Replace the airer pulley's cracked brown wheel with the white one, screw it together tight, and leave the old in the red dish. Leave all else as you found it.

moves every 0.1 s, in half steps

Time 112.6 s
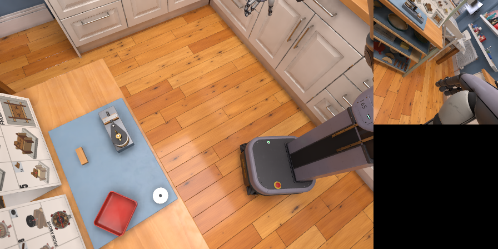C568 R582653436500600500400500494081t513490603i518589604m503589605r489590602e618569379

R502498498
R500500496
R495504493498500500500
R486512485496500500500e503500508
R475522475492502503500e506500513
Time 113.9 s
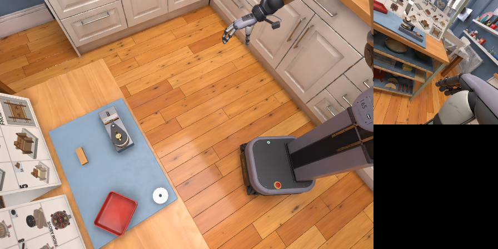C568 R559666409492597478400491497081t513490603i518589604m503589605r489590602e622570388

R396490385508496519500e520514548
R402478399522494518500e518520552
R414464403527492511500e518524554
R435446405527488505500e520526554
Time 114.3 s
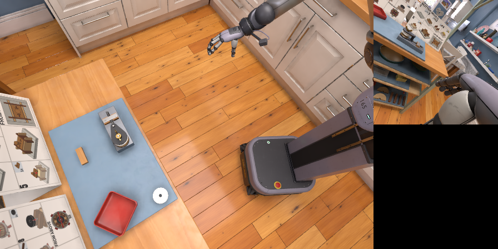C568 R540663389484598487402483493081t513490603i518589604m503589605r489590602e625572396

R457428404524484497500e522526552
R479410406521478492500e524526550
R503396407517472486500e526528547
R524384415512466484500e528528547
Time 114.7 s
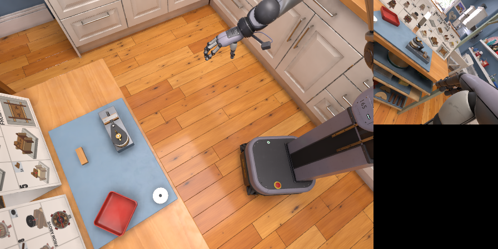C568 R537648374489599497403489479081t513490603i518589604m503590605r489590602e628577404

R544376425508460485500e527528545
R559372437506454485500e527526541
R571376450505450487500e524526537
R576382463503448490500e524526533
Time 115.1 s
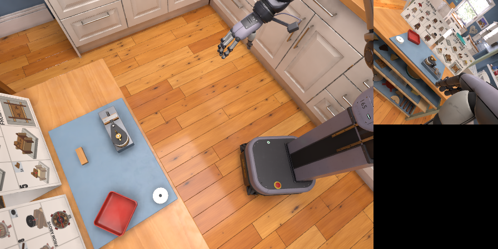C568 R547628364498600499411497454081t513490603i518589604m503590605r489590602e633581411

R578394475503450494500e521524528
R575406485502454496500e519520524
R566422492502460498500e516516518
R554438496502468498500e512514515
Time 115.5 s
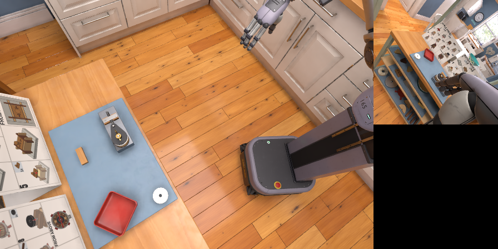C568 R558612362500600499426499433081t513490603i518589604m503590605r489590602e637584415

R540456497502476500500
R526474497502484500500
hold
hold
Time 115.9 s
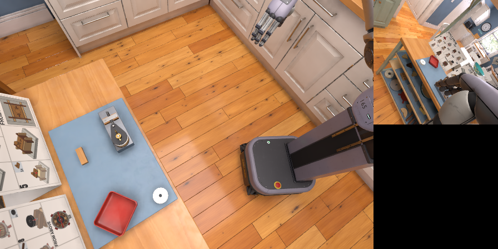C568 R563608362500600500432500426081t513490603i518589604m503590605r489590602e638586416

hold
hold
hold
hold
R502498496
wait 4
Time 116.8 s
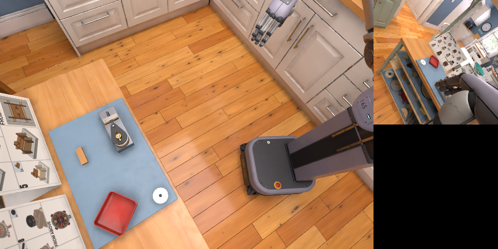C568 R563608361500600500432500427081t513490603i518589604m503590605r489590602e638585416

B503499502
B510496506
B519493512
B528490518
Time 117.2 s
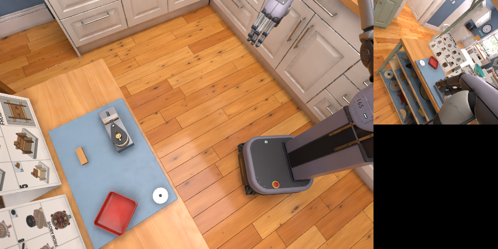C568 R558607360499600500434500425081t513490603i518589604m503590605r489590602e632585417

B537487524
B545484529
B552482534
B558480538
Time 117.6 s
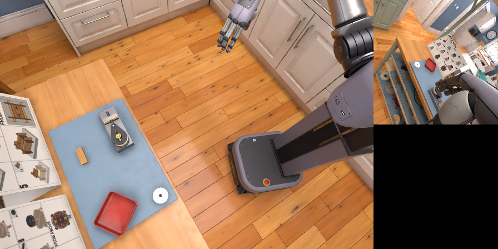C568 R534608355500600500441500419081t513490603i518589604m503590605r489590602e607585417

B563479540
B566478542
B568477544
B569477545
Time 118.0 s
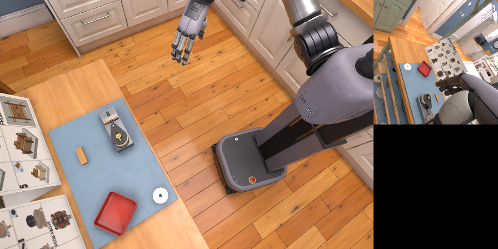C568 R503608343500600500451500413081t513490603i518589604m503590605r489590602e568585415

B568477544
B566478543
B563479541
B559480537
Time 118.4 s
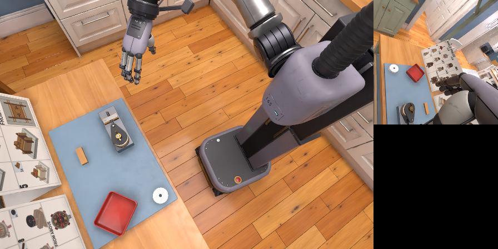C568 R474608328500600500462500407081t513490603i518589604m503590605r489590602e529585407

B553482534
B545484530
B537487525
B529489519
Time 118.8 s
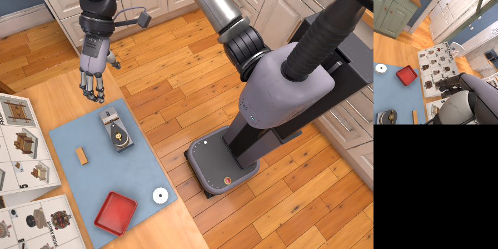C568 R455608316500600500470500405081t513490603i518589604m503590605r489590602e503585399

B521492513
B511496507
hold
hold
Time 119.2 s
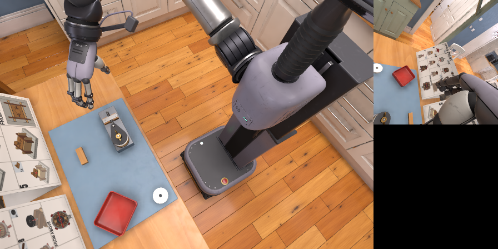C568 R451608313500600500472500404081t513490603i518589604m503590605r489590602e495585396

hold
hold
hold
hold
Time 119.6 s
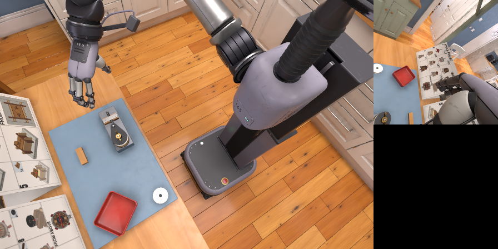C568 R452608314500600500472500404081t513490603i518589604m503590605r489590602e495585396

hold
hold
R502500498
R502508498e500510500
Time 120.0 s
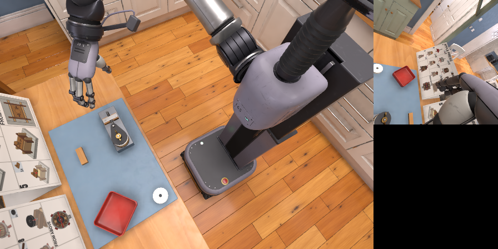C568 R452608314500600500472500404081t513490603i518589604m503590605r489590602e495585396

R502520498e500522500
R502532500e500536500
R502544500e500546500
R502554500e500554502
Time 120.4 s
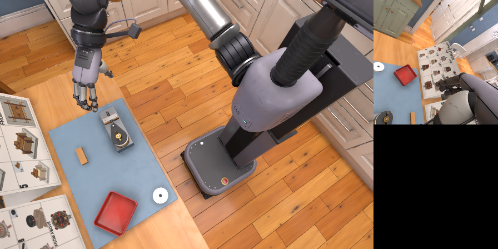C568 R452614314500600500472500404081t513490603i518589604m503590605r489590602e495590396

R502566498e498560504
R502562498e498558502
R502558498e500556502
R502556498e500556500
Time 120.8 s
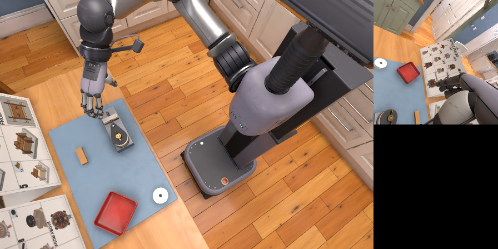C568 R452623314500600500471500404081t513490603i518589604m503590605r489590602e495600396

R502556498e500556500
R502554498e500556500
R502552500e500556500
R502554500e500556500
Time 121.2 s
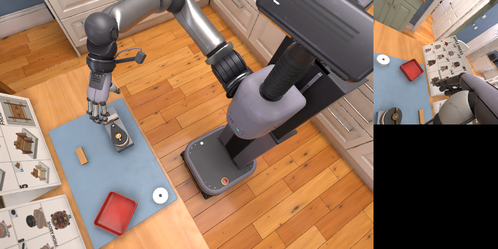C568 R452633314500600500471500404081t513490603i518589604m503590605r489590602e495609396

R502556498e500556502
R502554498e500554500
R502554498e500554500
R502552498e500556500
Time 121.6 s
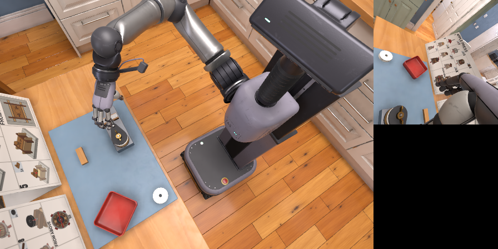C568 R452643313500600500471500404081t513490603i518589604m503590605r489590602e495618396

R502552500e500556500
R502552500e500556500
R502554500e500556500
R502554498e500556500
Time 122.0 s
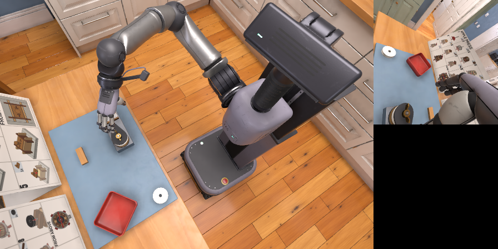C568 R452652314500600500472500404081t513490603i518589604m503590605r489590602e495627396

R502554498e500556500
R502554498e500556500
R502552498e500554500
R502546498e500552498
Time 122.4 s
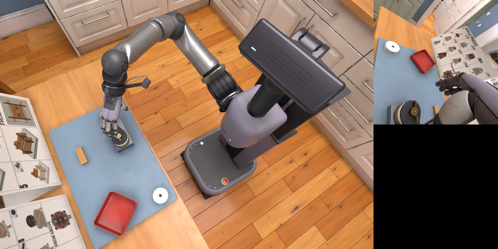C568 R452661313500600500471500404081t513490603i518589604m503590605r489590602e495637396

R502536498e500546498
R502524500e500532498
hold
hold
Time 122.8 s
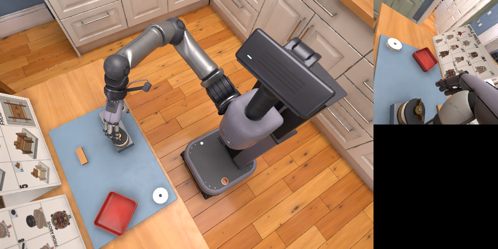C568 R452665314500600500472500404081t513490603i518589604m503590605r489590602e495643396

R502500498
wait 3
Ri499500500m500492500r500497501
Ri497500500m500471494r500480500
Ri496500500m501453476r501451484
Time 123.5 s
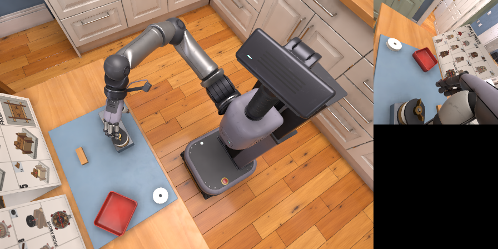C568 R452665313500600500472500404081t513490603i517589604m503579605r489584603e495643396

Ri496500500m502458464r502449462
Rm502477467r502467457
Rr501490472
Rm500498493r501499489
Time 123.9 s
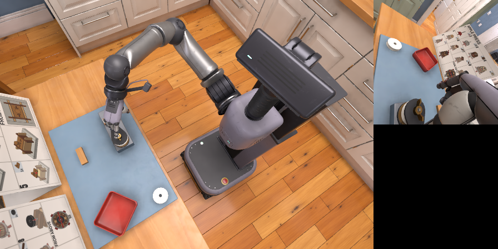C568 R452665313500600500472500404060t513489603i513588604m505537567r491533561e495643396

Rm500499495r500500495
R498504496t500505501i500494501r500500496
R491518491500498500500t500512501i500488501
R480534486t500513501i500488501
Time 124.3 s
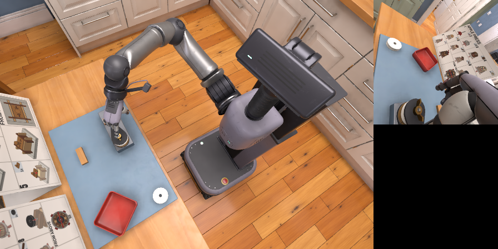C568 R452665313500600500472500404055t513492604i513583606m505536563r492533556e495643396

R472550483500496500500t500512500i500492499
R468558484t500512500i500492499
R470554485500496500500t500513500i500490500
R479544488t500508500i500492500
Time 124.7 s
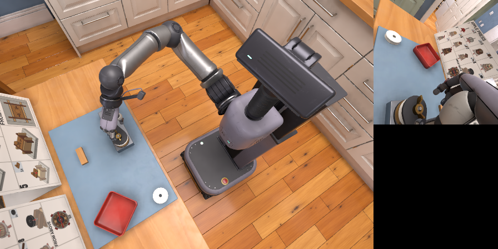C568 R446675311500600500474500404030t513510605i513569605m505536562r491533556e492644394

R487526493t501512499i501489499m500500499r500501499
R496512496t500501500i500496500m500501500
Rt500502500
Rt500510498i501488497m500500499
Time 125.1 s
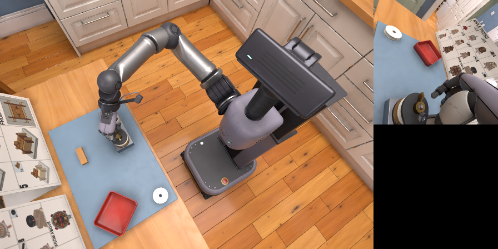C568 R444678310500600500474500403019t513517604i513561605m505537562r491534555e491645393

Rt500501500i499500500m500499500
Rm500500501r500500501
Ri499507501m500500501
hold
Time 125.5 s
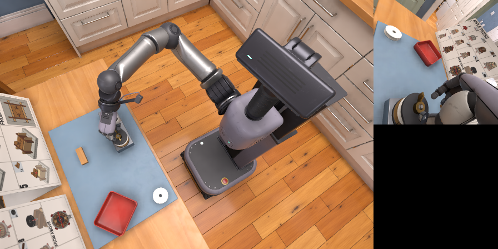C568 R444678310500600500474500403018t513518604i513561605m505537562r491534556e491645393

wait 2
Rt500499500
hold
R504500498
R506504495
R506508497
R504512498
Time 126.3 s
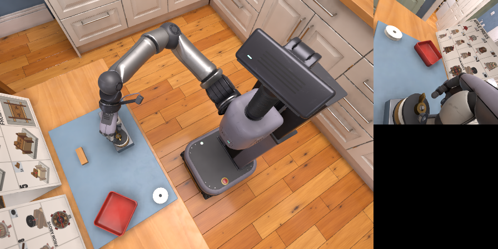C568 R445679310500600500474500403019t513517604i513562605m505537562r491534556e491645393

R502514500
R502514498
R502514498
R502514498
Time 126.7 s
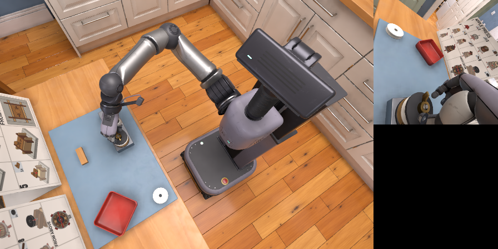C568 R445681309500600500474500403019t513517604i513562605m505537562r491534556e491646393

R502514500
R502514500
R502514500
R502512498
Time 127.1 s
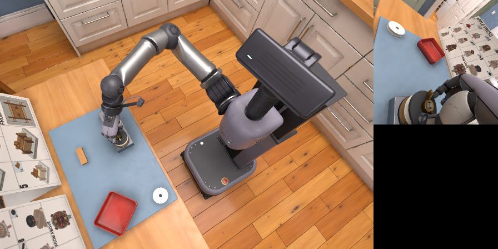C568 R445684310500600500474500403019t513517604i513562605m505537562r491534556e491647394

R502510498
R500506498
R500506500
R500506500
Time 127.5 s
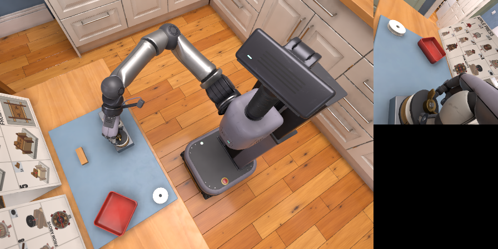C568 R445685309500600500474500403019t513517604i513562605m505537562r491534556e490647394

R502506500
R502498498
R502498500
hold
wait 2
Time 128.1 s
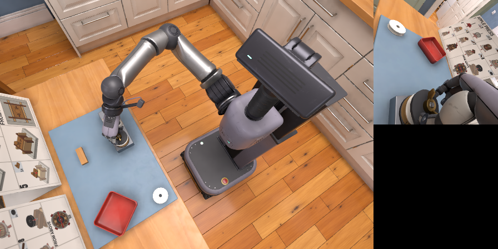C568 R445685310500600500474500403019t513517604i513562605m505537562r491534556e490647394

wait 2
R500496498t500504500i500497500
Rt500505500i500496500
R502496498i500496500
Rt500504500i500496500
Rt500504500i500496500
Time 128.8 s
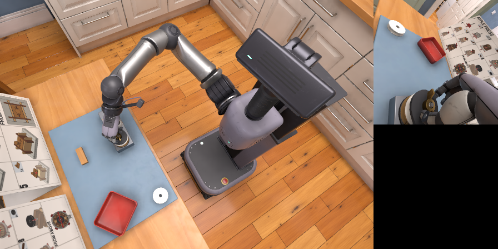C568 R445685310500600500474500403012t513522604i513558605m505537562r491534556e490647394

Ri500496500
Rt500503500i500496500
Rt499499500i500496500
R500498500500492500500t499500500i500499500
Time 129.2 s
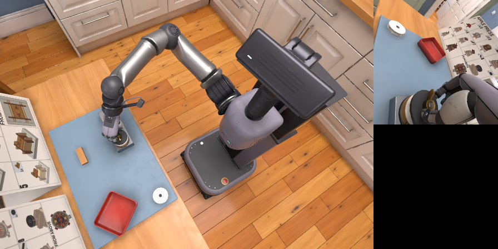C568 R445685310500600500474500403009t513524605i513554606m505537562r491534556e491647394

R500498500502454500500t500506498i501495498m500500499r500500499
R500498500502412500500t501508498i501493498m500500497r500500497
R500498498500378500500
R502498498498364498500t500507498i501491497m500500497
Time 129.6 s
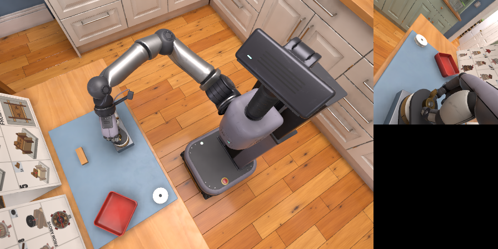C568 R445685310500600501522501402007t516526604i513554605m505537560r491534553e486648389

R504498498498360498500t499508498i502489497m500500497r500500498
R506498497498366498500t495504499i501493498m500500498
R506496497498402500500t497501500i500498500m500500501r500500499
Rt500499500i500501500r500500501
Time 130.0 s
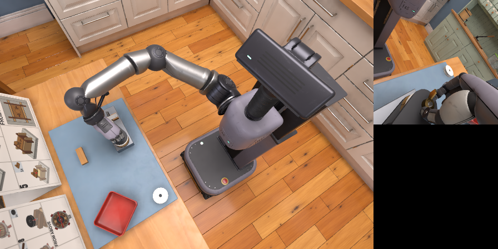C568 R445684309500600500579500438007t516525604i513554605m505537558r491534552e479650372

Rt501498500i500503500
Rt500497500i500504500
Rt500496500i500505500
Rt498486500i500514500m500500502r500500502
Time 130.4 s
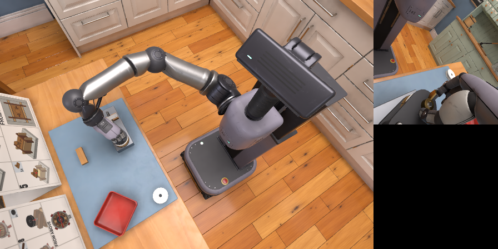C568 R445684309500600500581500442013t516522604i513559605m505537559r491534553e479650369

R502498500t497479500i500521500
Rt497483500i500516500
Rm500500502r500500501
hold
